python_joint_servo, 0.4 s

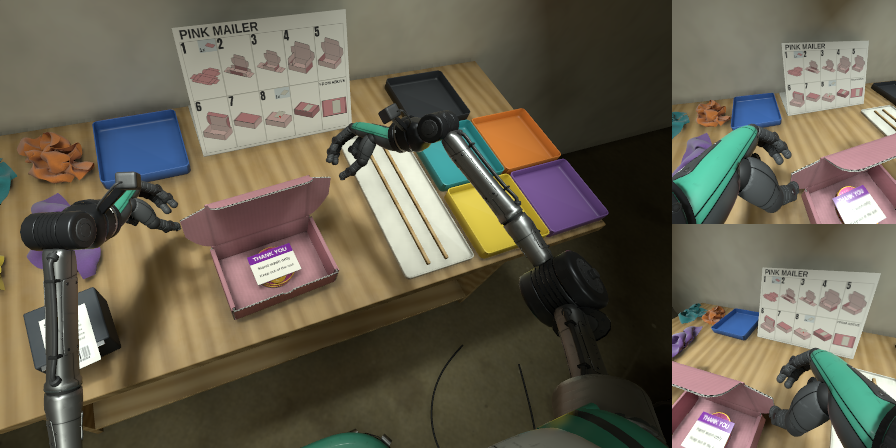R joints 72 38 -52 65 85 -62 24, 664 -174 1003, -13 58 -80, 99 8 -11, 32, tips 15 23 124, 24 70 125, 6 70 125, -10 40 67, -21 39 60. L joints 50 24 -16 83 50 -78 35, 635 162 1000, -4 -59 -81, -99 -8 11, 32, tips 15 -23 124, 24 -71 125, 6 -70 125, -10 -40 66, -22 -39 60. Torso joints 272. Base. Camera 185 103 1654, 45 -29 -84, -35 -93 13
right.servo_j([1.252, 0.657, -0.903, 1.127, 1.486, -1.083, 0.423])
right.gripper.move(0.032)
right.move_thumb(0.015, 0.023, 0.124)
right.move_index(0.024, 0.070, 0.125)
right.move_middle(0.006, 0.070, 0.125)
right.move_ring(-0.010, 0.040, 0.067)
right.move_little(-0.021, 0.039, 0.060)
left.servo_j([0.865, 0.427, -0.285, 1.449, 0.879, -1.364, 0.609])
left.gripper.move(0.032)
left.move_thumb(0.015, -0.023, 0.124)
left.move_index(0.024, -0.071, 0.125)
left.move_middle(0.006, -0.070, 0.125)
left.move_ring(-0.010, -0.040, 0.066)
left.move_little(-0.022, -0.039, 0.060)
torso.move(0.272)
base.move(0.000, 0.000, 0.000)

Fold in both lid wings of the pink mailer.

right.servo_j([1.208, 0.648, -0.914, 1.163, 1.455, -1.027, 0.447])
right.gripper.move(0.022)
right.move_thumb(0.015, 0.028, 0.124)
right.move_index(0.024, 0.066, 0.125)
right.move_middle(0.006, 0.066, 0.125)
right.move_ring(-0.010, 0.040, 0.066)
right.move_little(-0.021, 0.039, 0.059)
left.servo_j([0.828, 0.410, -0.298, 1.449, 0.856, -1.309, 0.601])
left.gripper.move(0.011)
left.move_thumb(0.016, -0.040, 0.121)
left.move_index(0.022, -0.060, 0.124)
left.move_middle(0.006, -0.061, 0.123)
left.move_ring(-0.010, -0.040, 0.064)
left.move_little(-0.021, -0.039, 0.057)
